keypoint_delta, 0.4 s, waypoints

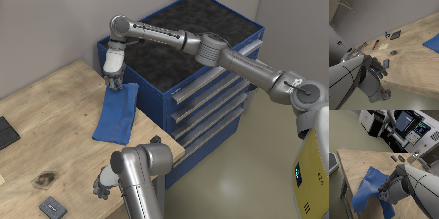R -169 943 933, 0 100 0, -27 0 -96, 0, tips 16 38 135, 26 52 135, 7 54 136, -11 52 132. L -125 891 466, 0 100 0, 99 0 -11, 42, tips 14 -22 134, 25 -80 135, 6 -80 135, -11 -81 131. Camera 1964, 1 76 65, 100 -1 0

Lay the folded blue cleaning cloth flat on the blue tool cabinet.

R578485640505499504495499498t502517495i497492498m500494497r500500500 L500500500505500500496500501t499500500i500500500m500500500r500500500
